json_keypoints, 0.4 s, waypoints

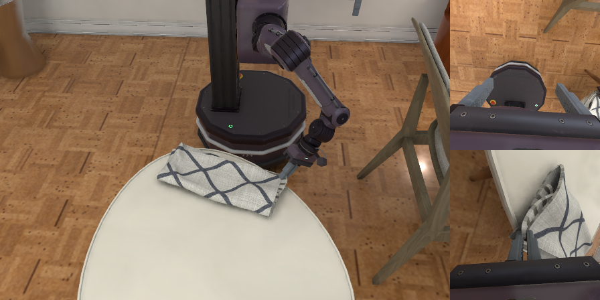R 150 -561 383, -53 -31 -79, -68 -40 61, 6. L 372 -49 765, 0 0 -100, 0 -100 0, 110. Camera 86 -1522 1489, -10 69 -71, 99 11 -3
{"right": {"points": [213.9, -524.2, 477.7, 158.9, -555.7, 375.0, 141.0, -566.0, 391.1]}, "left": {"points": [372.6, -49.0, 885.2, 372.3, -113.7, 765.0, 372.2, 16.3, 765.4]}}

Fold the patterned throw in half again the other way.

{"right": {"points": [223.4, -524.6, 477.8, 168.7, -556.0, 374.8, 150.3, -566.7, 391.4]}, "left": {"points": [372.4, -49.0, 885.1, 372.4, -113.7, 765.0, 372.3, 16.3, 765.3]}}
